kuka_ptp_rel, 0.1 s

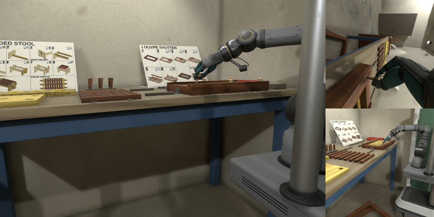R joints -81 -43 -46 126 -2 30 -89, 388 192 873, 70 23 -68, -22 97 10, 4, tips 12 27 105, 13 51 106, 5 37 56. Torso joints 255. Base. Camera -389 582 893, 94 -29 -17, -30 -95 -2

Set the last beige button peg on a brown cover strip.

PTP_REL {A1 -0.08, A2 -0.04, A3 -0.18, A4 0.20, A5 -0.02, A6 -0.21, A7 -0.12}
GRIP(0.0)
